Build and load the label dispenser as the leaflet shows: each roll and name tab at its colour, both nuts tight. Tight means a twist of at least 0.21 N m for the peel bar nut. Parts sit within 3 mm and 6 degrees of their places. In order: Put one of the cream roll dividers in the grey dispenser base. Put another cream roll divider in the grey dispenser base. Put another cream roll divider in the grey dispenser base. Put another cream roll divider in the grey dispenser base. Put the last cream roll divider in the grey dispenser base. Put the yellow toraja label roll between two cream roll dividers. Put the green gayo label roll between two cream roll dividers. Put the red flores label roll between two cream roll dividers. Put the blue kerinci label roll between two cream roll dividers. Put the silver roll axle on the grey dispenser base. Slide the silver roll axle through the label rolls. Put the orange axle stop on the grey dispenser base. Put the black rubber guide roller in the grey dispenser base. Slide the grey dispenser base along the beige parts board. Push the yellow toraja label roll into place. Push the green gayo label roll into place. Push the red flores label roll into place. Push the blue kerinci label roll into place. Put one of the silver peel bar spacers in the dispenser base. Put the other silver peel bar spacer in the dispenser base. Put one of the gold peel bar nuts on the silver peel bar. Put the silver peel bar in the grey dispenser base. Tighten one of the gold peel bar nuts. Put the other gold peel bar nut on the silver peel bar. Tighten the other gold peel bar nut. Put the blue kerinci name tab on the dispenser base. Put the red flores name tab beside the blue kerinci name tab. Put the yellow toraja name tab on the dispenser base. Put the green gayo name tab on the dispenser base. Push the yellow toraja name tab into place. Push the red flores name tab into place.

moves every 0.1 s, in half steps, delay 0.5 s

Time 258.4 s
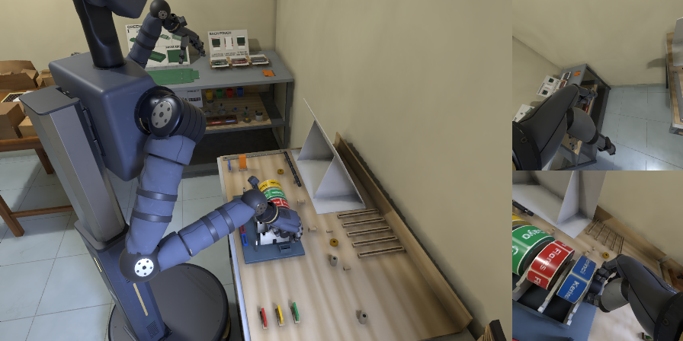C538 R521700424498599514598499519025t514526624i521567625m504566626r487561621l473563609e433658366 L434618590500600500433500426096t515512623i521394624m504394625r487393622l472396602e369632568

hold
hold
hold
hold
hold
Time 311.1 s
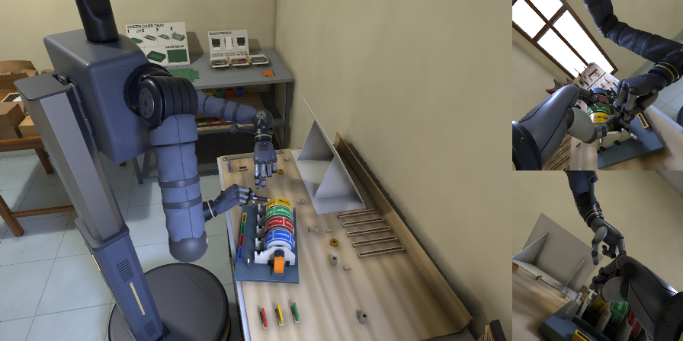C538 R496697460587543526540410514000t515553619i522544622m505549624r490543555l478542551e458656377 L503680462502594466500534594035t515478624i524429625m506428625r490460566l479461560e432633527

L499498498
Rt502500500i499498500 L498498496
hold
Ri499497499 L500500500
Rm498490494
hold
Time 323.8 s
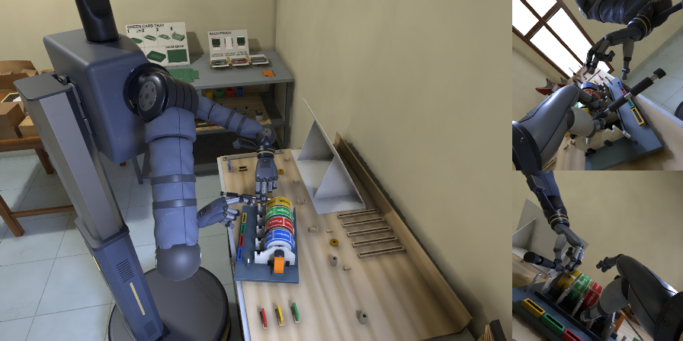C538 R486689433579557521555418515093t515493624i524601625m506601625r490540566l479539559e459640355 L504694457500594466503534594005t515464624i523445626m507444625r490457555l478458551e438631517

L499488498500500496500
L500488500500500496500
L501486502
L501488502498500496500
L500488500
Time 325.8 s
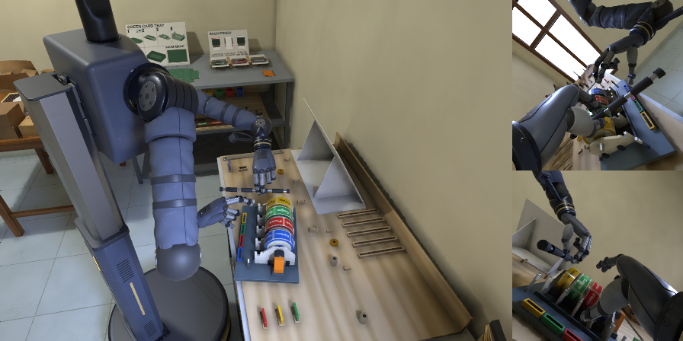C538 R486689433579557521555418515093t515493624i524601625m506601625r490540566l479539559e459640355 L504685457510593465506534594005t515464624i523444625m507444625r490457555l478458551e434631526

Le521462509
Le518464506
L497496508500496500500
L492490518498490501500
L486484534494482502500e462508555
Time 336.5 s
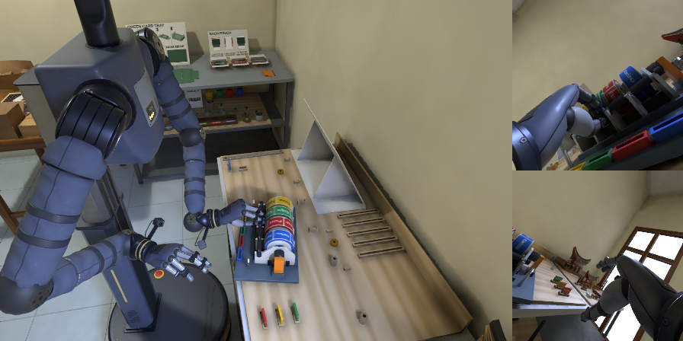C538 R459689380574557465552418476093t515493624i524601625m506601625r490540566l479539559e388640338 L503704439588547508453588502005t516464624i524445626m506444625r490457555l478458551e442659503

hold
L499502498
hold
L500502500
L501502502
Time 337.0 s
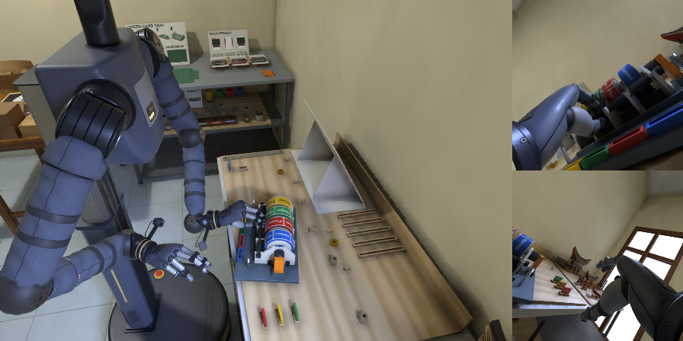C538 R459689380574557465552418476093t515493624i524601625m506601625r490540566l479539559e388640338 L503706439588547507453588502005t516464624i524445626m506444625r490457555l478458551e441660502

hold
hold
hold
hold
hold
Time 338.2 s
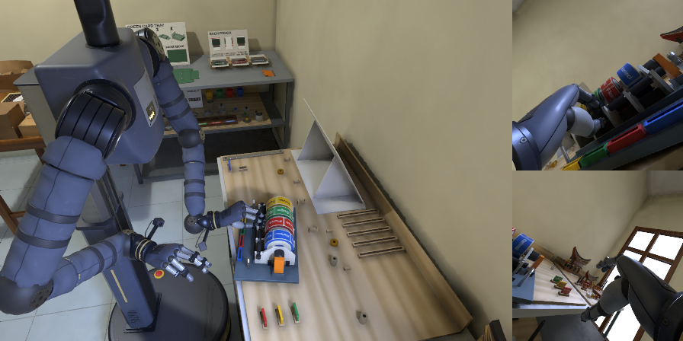C538 R459689380574557465552418476093t515493624i524601625m506601625r490540566l479539559e388640338 L503706439588547507453588502005t515464624i524444626m506443626r490457555l478458551e441660502

Li500494500m500496500r500502508l500501504
Li499496500l500501504
Lr500501504l500501504
Ll501501503
Li500498501r500500502l501501502
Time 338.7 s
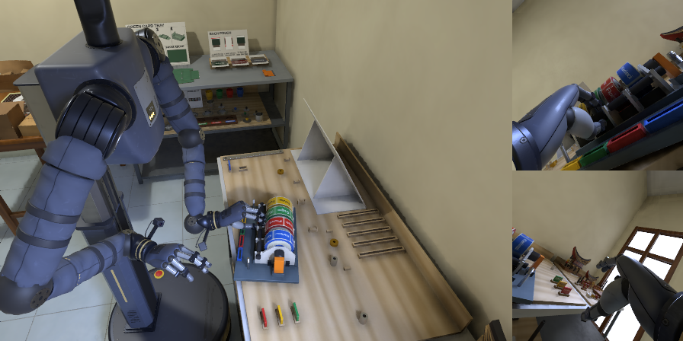C538 R459689380574557465552418476093t515493624i524601625m506601625r490540566l479539559e388640338 L503706439588547508453588502017t515470624i524438625m506437625r490458557l478459552e441660502

L500500500
L499498498l500501501
L497498499i501499501
L496498500
L492496501
L487494501e504500505
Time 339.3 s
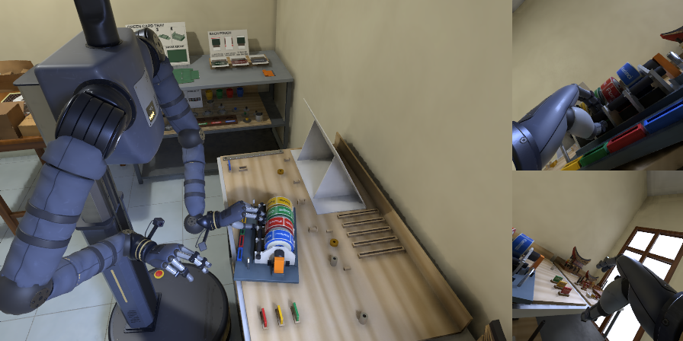C538 R459689380574557465552418476093t515493624i524601625m506601625r490540566l479539559e388640338 L503706439588547507453588502021t515471625i523435625m506435626r490460565l479461559e441660502

L486492502
L485492500i500501500
L487494499
hold
hold
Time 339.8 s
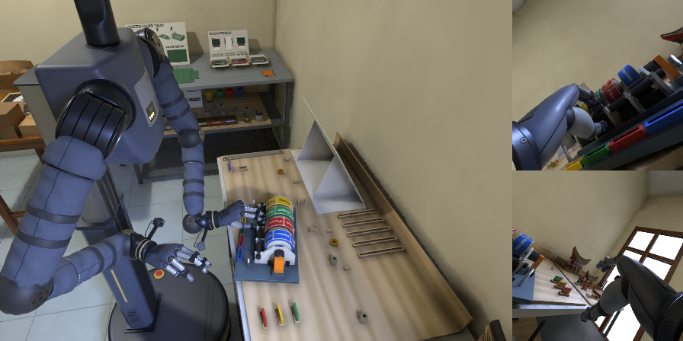C538 R459689380574557465552418476093t515493624i524601625m506601625r490540566l479539559e388640338 L501705439588547507453588502022t515471625i524434626m506435626r490460566l479461560e441660502

hold
hold
hold
hold
hold
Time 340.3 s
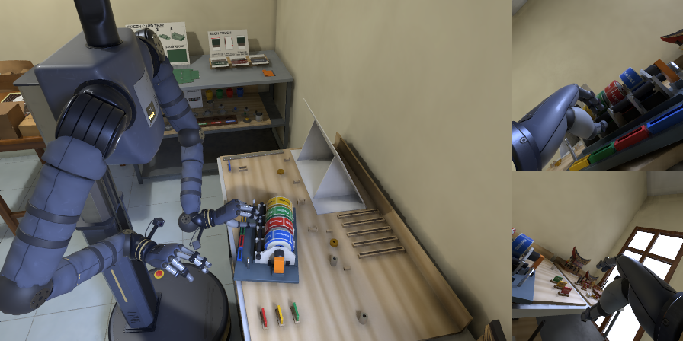C538 R459689380574557465552418476093t515493624i524601625m506601625r490540566l479539559e388640338 L498704439588547507453588502021t515471625i524435626m506435626r490460566l479461560e441660504

hold
R511500500502498506500t500497500i500503500m501502500 L495496498
R522500500505496511500 L488492498
R536500498508494519500m500502500 L481484501e486502514
R549502497510492524500 L476474505499502503500e478504531
R556502499511492528500 L478462520499508507500
R555500503513492527500 L484454535498514512500
R555500501513490527500 L490450549499518513500
R554500500512490530500 L492448559500520515500
R556500499512490530500 L493448563498522516500e517448614
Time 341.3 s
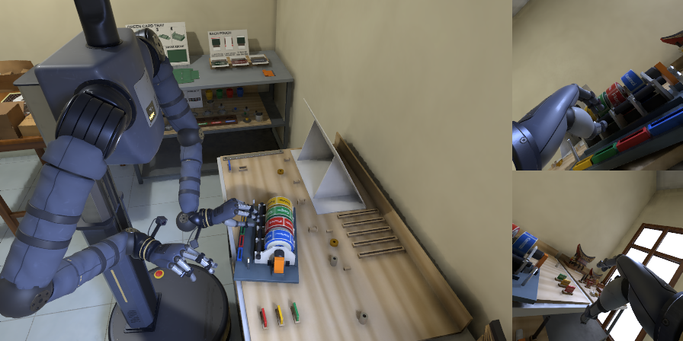C538 R463689380570564469559423474096t515490623i524604625m507603625r490540566l479539559e390638336 L496702439588547507453588502021t515471625i524435626m506435626r490460566l479461560e439660505

R559502497513490527500 L493452563497524514500
R559504495511490528500 L494458565501526513500
R559504497512490530500 L493464568503528512500
R562510503512490530500e563494485 L494466570502528510500e502410601
R565518506510490529500 L493468568502530510500
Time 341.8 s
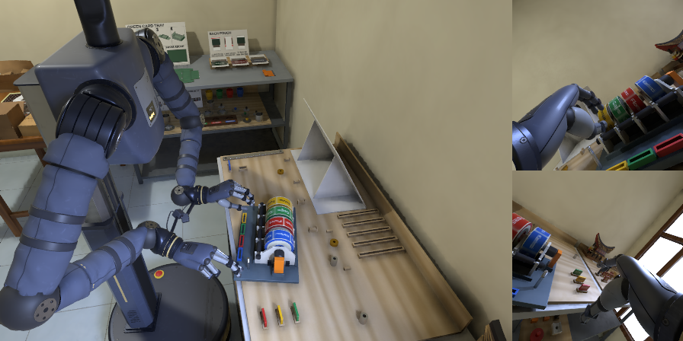C538 R478691380553583482578444473096t515490623i524604625m506604625r490540566l479539559e399635328 L491691448582557496444582508021t515471625i524435626m506435626r490460566l479461560e439655528

R567524505510490529500 L498468568502530510500
R568524507510490529500 L498468570502530510500
R562526509509490527500 L498470570501530508500
R555530508510490524500 L499472565501528508500
R539532506507494517500 L497480551501522508500
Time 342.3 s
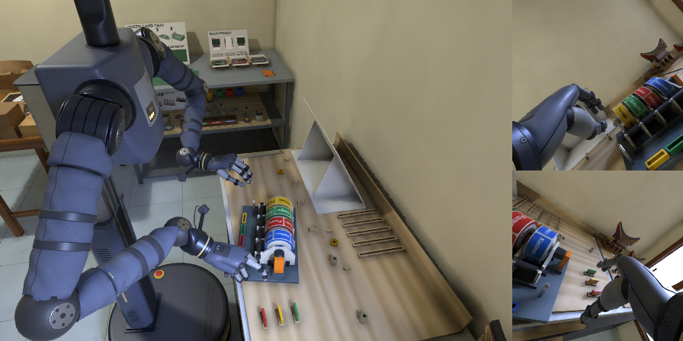C538 R493693381530595496592470476096t515490623i524604625m506604625r490540566l479539559e413633323 L489680465571566478438575524021t515471625i524435626m506435626r490460566l479461560e441635557

R526530505504498509500 L496488532500514506500
R511530506e516510513 L498494516502508504500
R507528506
R506524504500500500500
R503518503
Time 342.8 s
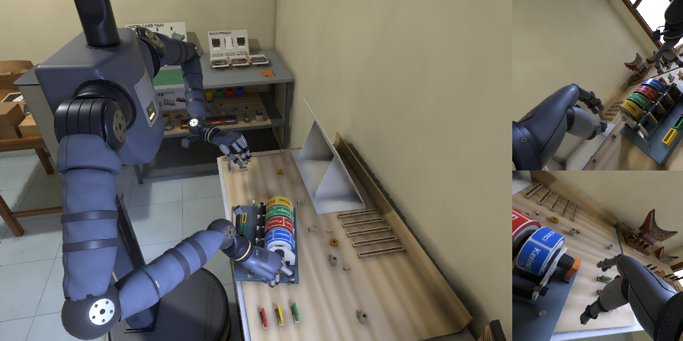C538 R509700383506600505599495484096t515490623i524604625m506604625r490540566l479539559e429635325 L488672483557573462441569542021t515471625i524435626m506435626r490460566l479461560e432608576

R503508501
R500502500
hold
hold
hold
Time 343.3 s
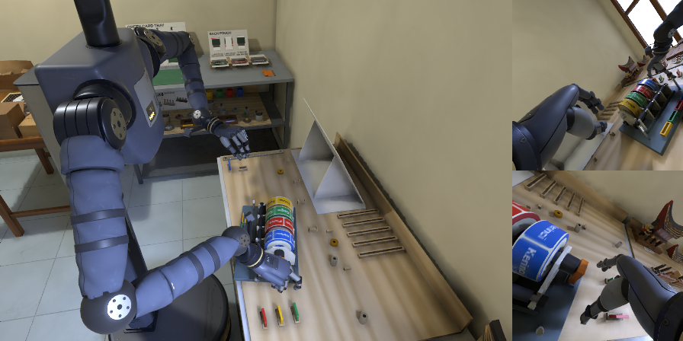C538 R513708385501600507599500485096t515490623i524604625m506604625r490540566l479539559e434638329 L487670487552575459441566547021t515471625i524435626m506435626r490460566l479461560e429601579

hold
L502502499
L506506498504504498500
L510510498508506499500
L517514499511508500500
L520518502513510501500e499508498
L525520503517512499500
L527522508522512500500e497510497
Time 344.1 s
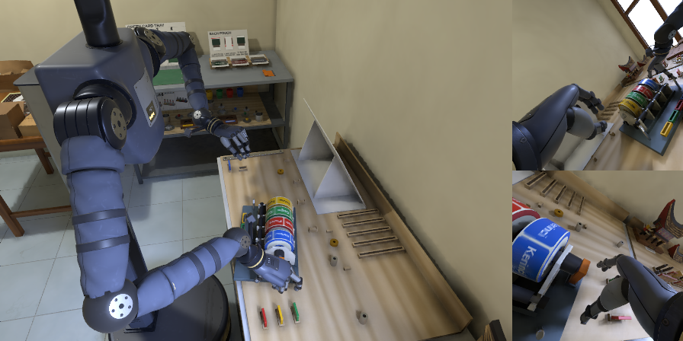C538 R513709385501600507599500485096t515490623i524604625m506604625r490540566l479539559e434639329 L487671487552575459442566547021t515471625i524435626m506435626r490460566l479461560e429601579

L532522511522514500500e497512497
L533524517524514501500e497514497
L539524521527516502500e498514496
L540522529526516505500e498514494
L541520537526514505500e496516495
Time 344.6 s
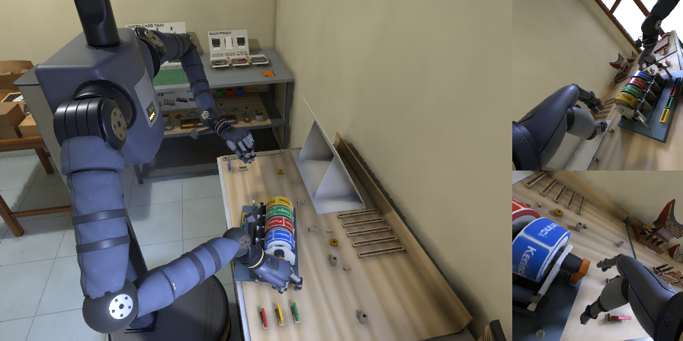C538 R513709385501600507599500485096t515490623i524604625m506604625r490540566l479539559e434639329 L492675488549580464447560560021t515471625i524435626m506435626r490460566l479461560e430603578

L540516546528514506500e494518496
L538512551526514506500e494518496
L535508559525514509500e493516494
L529504566524512512500e491516495
L521500573522512512500e490516496
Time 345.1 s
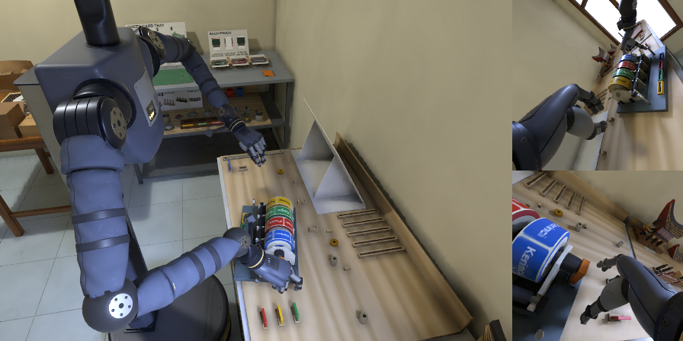C538 R513709385501600507599500485096t515490623i524604625m506604625r490540566l479539559e434639329 L502682494542588477456542579021t515471625i524435626m506435626r490460566l479461560e430607577

L514496576519512514500e488518496
L507490579515510515500e487516495
L498488581513508516500e485514495
L491486579511508517500e485514495
L484482576509508516500e485514495
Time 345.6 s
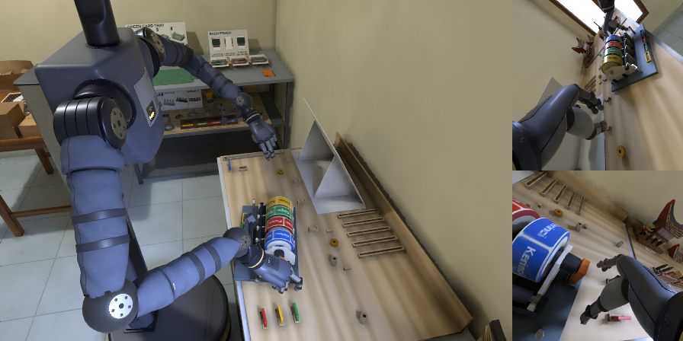C538 R513709385501600507599500485096t515490623i524604625m506604625r490540566l479539559e434639329 L511685510533594494464519591021t515471625i524435626m506435626r490460566l479461560e428611575

L476480573505508517500e483512496
L470480569502508516500e485512495
L467480563502508514500e485510495
L467480557499506513500e488508496
L468480550498506512500e488508498
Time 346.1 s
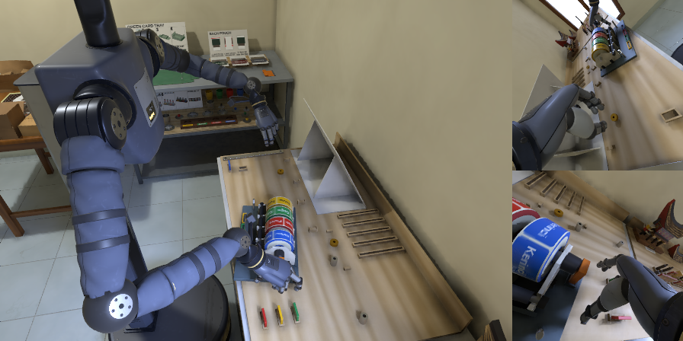C538 R513709385501600507599500485096t515490623i524604625m506604625r490540566l479539559e434639329 L510682532519598503471503596021t515471625i524435626m506435626r490460566l479461560e424616574

L470482543498506512500e490508497
L474484532497504510500e492506497
L478488526499504507500e495504498
L484492519498502505500
L489494511
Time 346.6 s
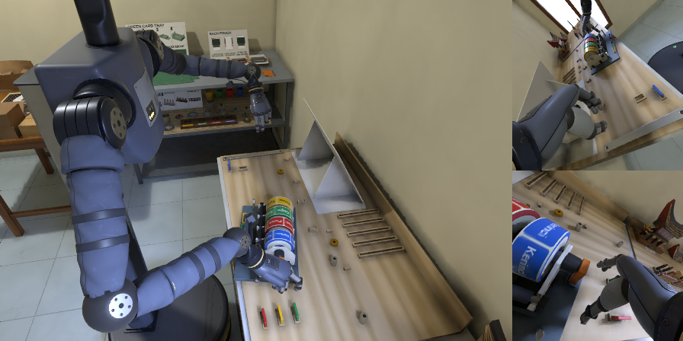C538 R513709385501600507599500485096t515490623i524604625m506604625r490540566l479539559e434639329 L502676549507600502478499597021t515471625i524435626m506435626r490460566l479461560e419618573

L493496505
hold
L500500500
hold
hold
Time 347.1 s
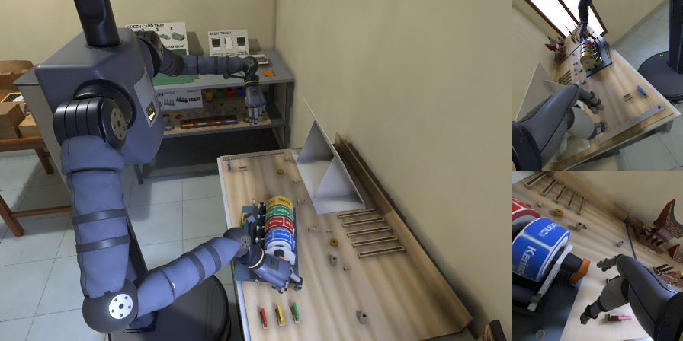C538 R513709385501600507599500485096t515490623i524604625m506604625r490540566l479539559e434639329 L495673557501600500481500598021t515471625i524435626m506435626r490460566l479461560e417620573

R500504500
R498508501
R496512502
R497512503
R497510503499500498500
R499510503
R498510501
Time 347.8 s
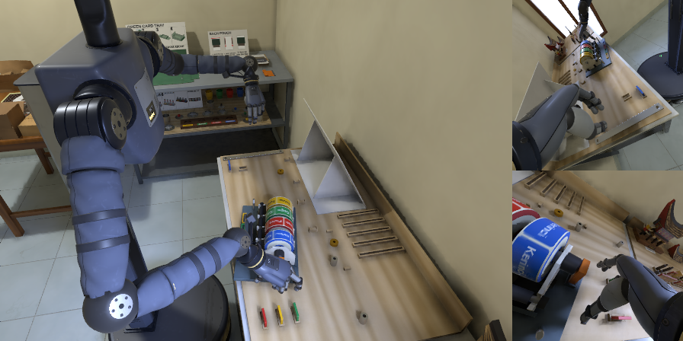C538 R513709385501600507599500485096t515490623i524604625m506604625r490540566l479539559e434639329 L495673557500600500481500598021t515471625i524435626m506435626r490460566l479461560e417619573

R498510501
R499512503
R498512505502500499500
R498512505
R500510504
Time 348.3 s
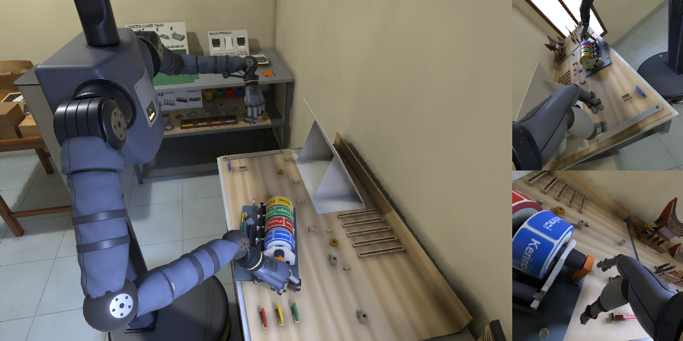C538 R513712385502600507599499485096t515490623i524604625m506604625r490540566l479539559e433641331 L495673557500600500481500598021t515471625i524435626m506435626r490460566l479461560e417619573

R502510504
R502506504
R500502504
R500500506
R499500507
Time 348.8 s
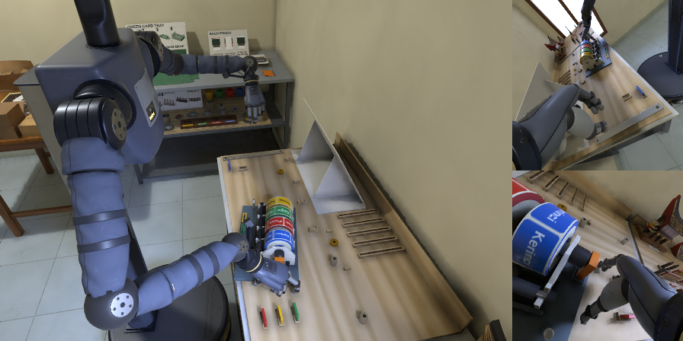C538 R512715386502600507599499485096t515490623i524604625m506604625r490540566l479539559e432642332 L495673557500600500481500598021t515471625i524435626m506435626r490460566l479461560e417619573

R500500506
R500500506
R500498504
R498498505t502500500
R498500505
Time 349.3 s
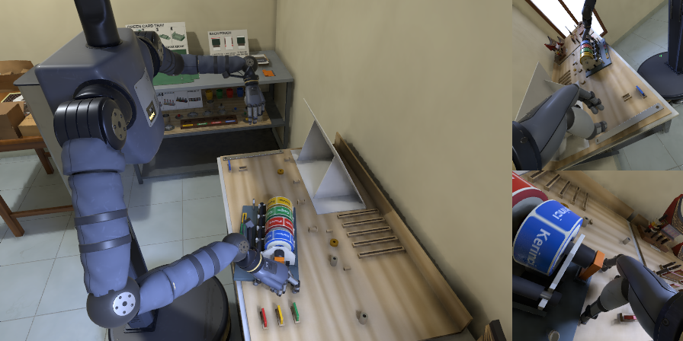C538 R513716388502600507599499485096t515490623i524604625m506604625r490540566l479539559e432643334 L495673557500600500481500598021t515471625i524435626m506435626r490460566l479461560e417619573

R500500504t503500500
Rt504499500
Rt505499500
Ri501499500
R500500506502498499500t505499500
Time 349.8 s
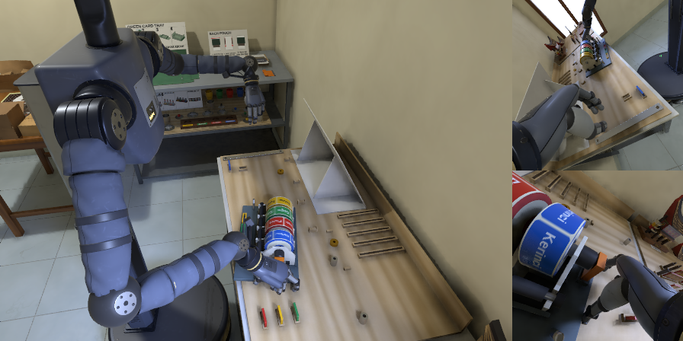C538 R513716389502600507599499485096t513490623i523604625m506604625r490540566l479539559e432644334 L495673557500600500481500598021t515471625i524435626m506435626r490460566l479461560e417619573

R505500511504498498500t506500500
R503500514504498498500t506499499
R505500517506496500500t508499499i502503499
R506500519506496500500t506498499i504505498
R506500521506496500500t508497499
R508498525506496500500t509498500i505506498
R507498527504494500500t507499500i506508497m501501500
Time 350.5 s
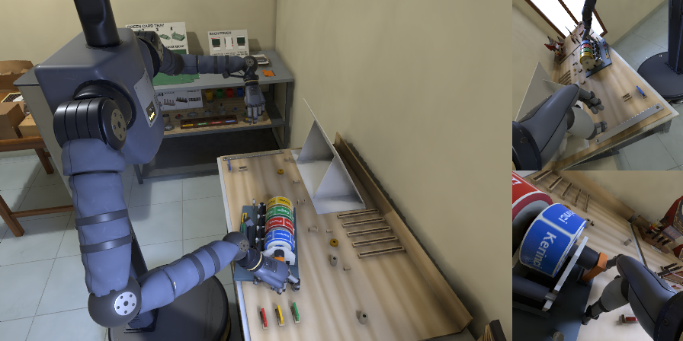C538 R513716389503600508599499485096t513489623i522600626m506604625r490540566l479539559e433644334 L495673557500600500481500598021t515471625i524435626m506435626r490460566l479461560e417619573

R508498531t507501500i508509497
R507498534503494501500t507502500i510510496
R509498537t508504501
R510498539505492502500t508504502i512511496
R510498541505490502500t509505502i513511495 L503504507
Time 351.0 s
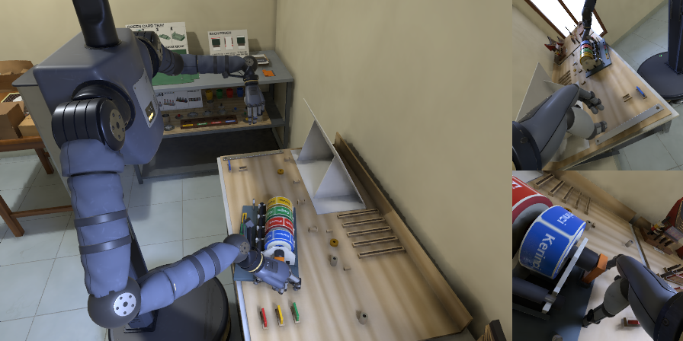C538 R514717390504599511599498487096t511486621i519599626m506603625r490540566l479539559e433644334 L495672556500600500481500598021t515471625i524435626m506435626r490460566l479461560e417619573

R510498539504490500500t509505502i514511495
R509498542t509505502i515511495m501499501
R509498542506490500500t509505502i516510495m501498501
R507496543i516510495
R507496543504490500500t509504502i517509495
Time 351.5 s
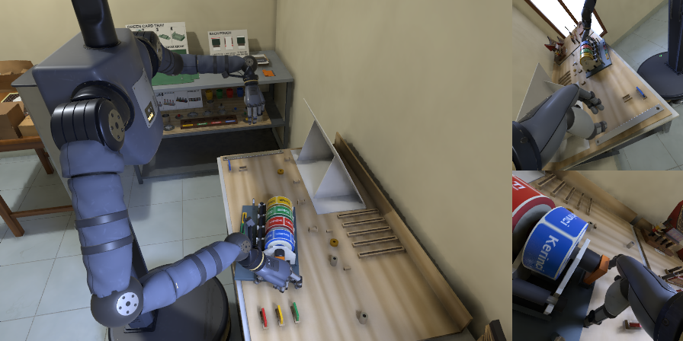C538 R515717391503599510599498488096t509487621i518601626m506605625r490540566l479539559e434644335 L495672556501600500481500598021t515471625i524435626m506435626r490460566l479461560e417619573

R507496545504490500500i515509495
R507498545506488500500i516508495
R506498545i516507495
R504498546506488500500i517506496m502499501
R503498544t509501501
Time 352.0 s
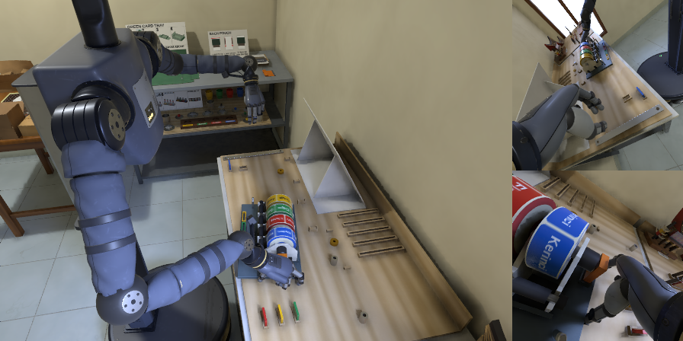C538 R516717393503599510600498491096t509491622i520605624m506605625r490540566l479539559e435645337 L495672556500600500481500598021t515471625i524435626m506435626r490460566l479461560e417619573

R503498544504488500500t509500501i518502497
R502498547504488500500t508500501i518501498
R502498547504486500500t510499500i518500498
R502500547t509499500i518499498m499500500
R501500545504486500500t510499501i519498499
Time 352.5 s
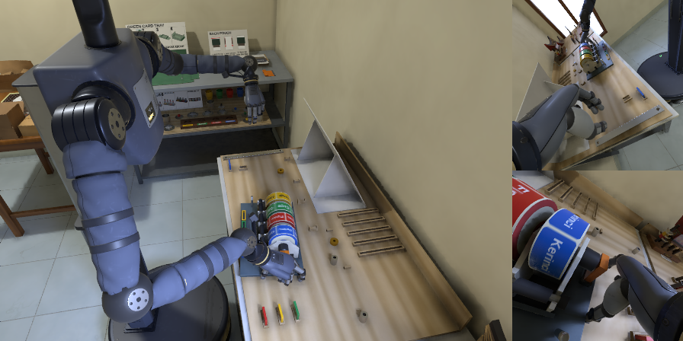C538 R518717396502599510600498493096t509493623i521610622m506603625r490540566l479539559e437646338 L495672556500600500481500598021t515471625i524435626m506435626r490460566l479461560e417619573

R499500546t510499501i519498499m499501500
R500500548505486502500i519497499
R500500548t509499500
R498500548505486502500i520497499m500501500
R497500546504486500500t510499500i520496499
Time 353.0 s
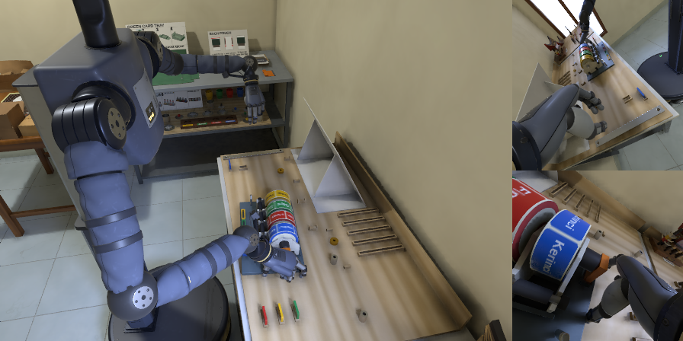C538 R519717399502599510600498495096t509493623i522610622m507603626r490540566l479539559e439647340 L495672556500600500481500598021t515471625i524435626m506435626r490460566l479461560e417619573

R496500547
R494498544505488502500i520496499
Rt510500500
Rt510502500i520496499
Rt509503500
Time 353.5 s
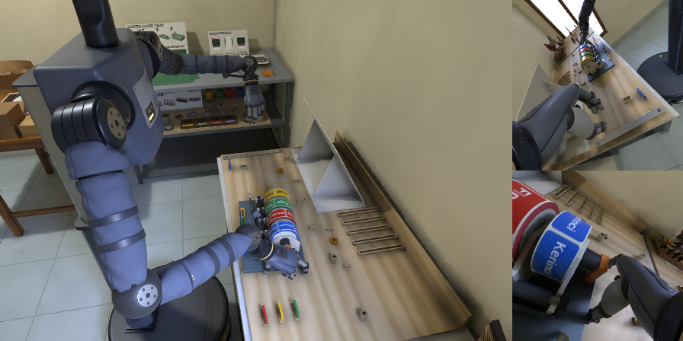C538 R520717401502599510600498498096t509491623i522609623m506604626r490540566l479539559e440647341 L495672556500600500481500598021t515471625i524435626m506435626r490460566l479461560e417619573

Rt508503501i519496499m500499500
Rt505504501i519495499
Rt505503501
Rt508502501i519495500m501499500
Rt509501501
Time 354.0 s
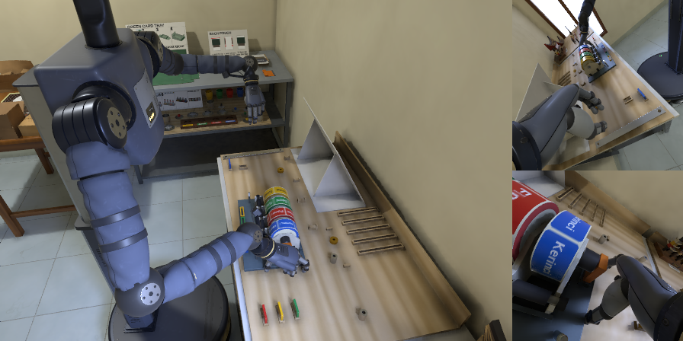C538 R521717403502599510600498500096t510491622i523608623m506604626r490540566l479539559e441647342 L495672556500600500481500598021t515471625i524435626m506435626r490460566l479461560e417619573

Ri519494500
Ri519494500
Rt510501501i519494500m499500500
Ri519494500
hold
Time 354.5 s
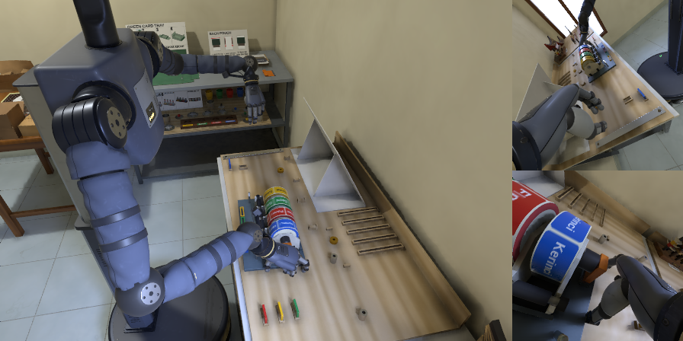C538 R521717403502599510600498500096t510493623i523608623m507603625r490540566l479539559e441648342 L495672556500600500481500598021t515471625i524435626m506435626r490460566l479461560e417619573

Rt510501501
hold
Ri519494500
Rt511501501
Ri518493500
Ri518493500
Ri518493500
Ri518493500
Rt511501501i518493500
Ri518493500
Ri518493500
Ri518493500
R491500536i518493500
R491500541504488500500t511501500i518493500e512498504
R492500544 Le503508497
R493500546505488502500i518494500
R492500549t511502501i518494500
R491498547505488502500i518495500
R491500547i518496499
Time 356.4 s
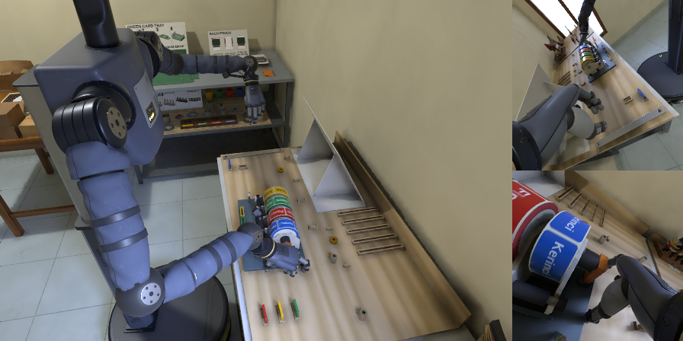C538 R521717403502599510600498500096t511492623i523607624m506603625r490540566l479539559e441647342 L495672556500600500481500598021t515471625i524435626m506435626r490460566l479461560e417619573

R499498503500500500500
Ri518497499
Ri514498498
Rt504501500i508500498
R495498515502494499500t503501500i507501498 L500500500
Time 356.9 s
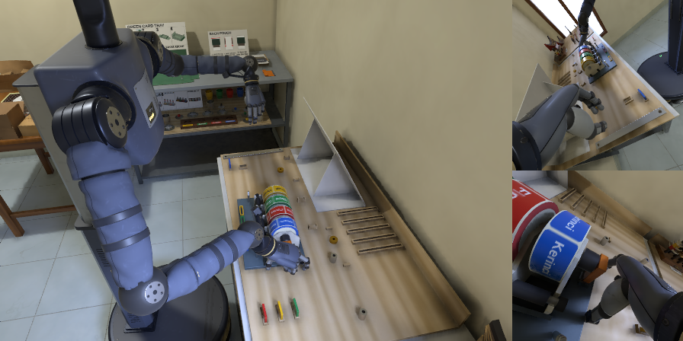C538 R522717405502599510600498502096t511493623i523605624m506603625r490540566l479539559e443647342 L495672556500600500481500598021t515471625i524435626m506435626r490460566l479461560e417620573

Ri506502498
Rt502501501i505503498 L501502502
Rt501501501i504503498
R497498514t501501500i503504498
Rt501500499i502504497 L499500503
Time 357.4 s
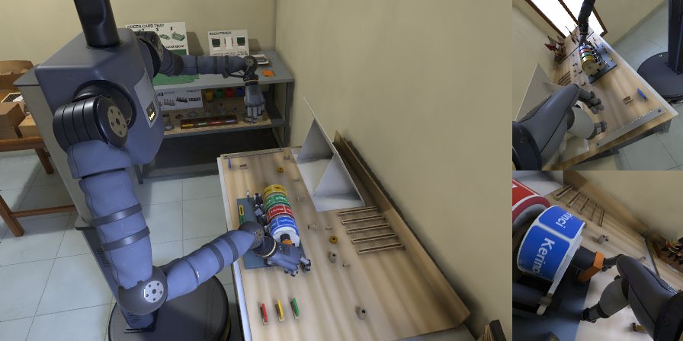C538 R522717403502600509600498499094t518494624i533603625m506603625r490540566l479539559e443647342 L495673557500600500481500598021t515471625i524435626m506435626r490460566l479461560e416620573

R499498513t501499499i502504497
R500498515i502505497
R501498517i501505497 L497502503
R499498518503496501500i502505497
R499498518503494501500t504499500i502506497
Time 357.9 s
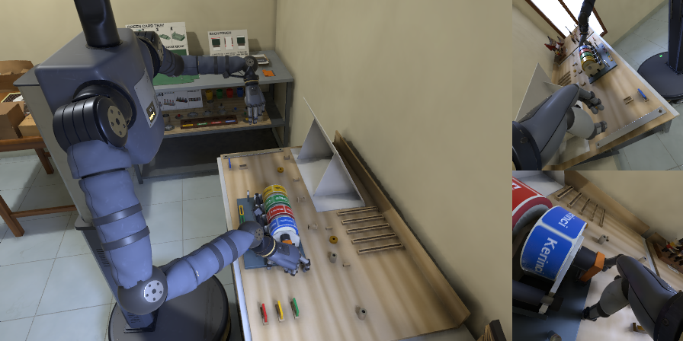C538 R522717403502600509600498500094t517495624i531604625m506603625r490540566l479539559e442647342 L495673557500600500481500598021t515471625i524435626m506435626r490460566l479461560e417620573

R499496520t505499500i502506497 L501500502
R499496520i502506497
R500496522502496499500i503506497
R501496523i504507496
R501496523502496499500
